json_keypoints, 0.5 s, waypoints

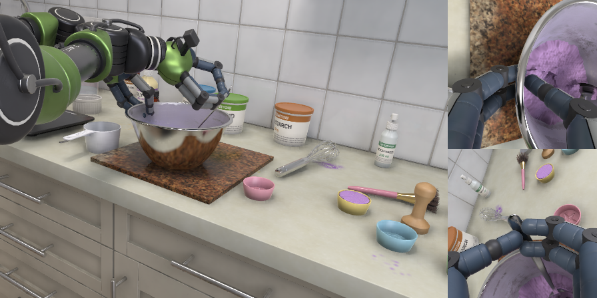R 727 -127 179, 45 -75 -48, -85 -19 -50, 0, tips 0 -8 129, 12 8 131, -12 4 128. L 748 86 106, 44 -38 -82, -10 -92 37, 0, tips 0 11 145, 12 -4 145, -12 -6 145. Camera 101 -451 318, 84 43 -33, 48 -87 10
{"right": {"points": [673.2, -37.1, 237.4, 735.7, -125.3, 184.2, 718.7, -129.0, 174.3], "thumb": [0.0, -8.2, 128.6], "index": [11.5, 7.9, 131.5], "middle": [-11.5, 3.8, 128.4]}, "left": {"points": [695.0, 131.0, 204.1, 746.5, 76.8, 109.8, 748.5, 95.2, 102.3], "thumb": [0.0, 10.7, 144.5], "index": [11.5, -4.5, 145.0], "middle": [-11.5, -5.6, 145.4]}}

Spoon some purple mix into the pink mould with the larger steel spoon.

{"right": {"points": [702.4, -50.5, 243.2, 721.3, -145.9, 172.1, 703.1, -142.0, 164.9], "thumb": [0.0, -6.2, 127.5], "index": [11.5, 4.0, 129.4], "middle": [-11.5, 4.6, 129.0]}, "left": {"points": [694.9, 130.9, 204.4, 746.4, 76.6, 110.0, 748.3, 95.1, 102.5], "thumb": [0.0, 3.7, 141.6], "index": [11.5, 1.4, 142.2], "middle": [-11.5, 2.1, 141.6]}}
